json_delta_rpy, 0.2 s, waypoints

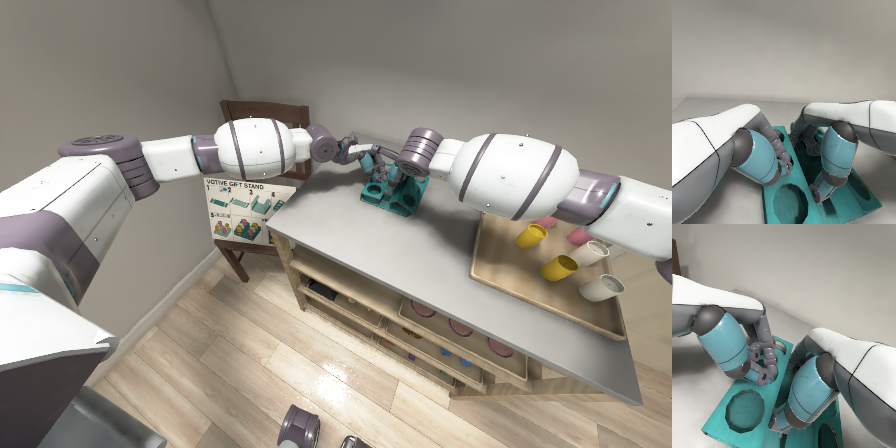R 800 64 863, 1 17 -98, 100 -10 -1, 52, tips 22 9 154, 21 108 155, 8 54 93. L 804 103 876, -7 -67 -74, -99 10 0, 0, tips 22 -50 153, 25 -66 154, 9 -54 91. Base. Head 22 52. Camera 206 28 1376, 57 23 -79, 38 -93 0

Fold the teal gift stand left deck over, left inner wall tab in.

{"right": {"position": {"x": 0.9, "y": -0.5, "z": -7.3}, "rotation": {"roll": -0.1, "pitch": -0.1, "yaw": 0.0}, "grip": 0.45, "thumb": {"thumb_x": -1.0, "thumb_y": -1.0, "thumb_z": -1.0}, "index": {"index_x": 0.0, "index_y": 2.0, "index_z": -1.0}, "middle": {"middle_x": 1.0, "middle_y": 0.0, "middle_z": 0.0}}, "left": {"position": {"x": -0.3, "y": -2.2, "z": -7.0}, "rotation": {"roll": 0.1, "pitch": 0.2, "yaw": 0.0}, "thumb": {"thumb_x": -1.1, "thumb_y": 3.3, "thumb_z": 0.0}, "index": {"index_x": -0.9, "index_y": -3.3, "index_z": 0.9}, "middle": {"middle_x": 0.0, "middle_y": 0.0, "middle_z": -0.3}}, "head": {"pan": -0.1, "tilt": -0.1}}
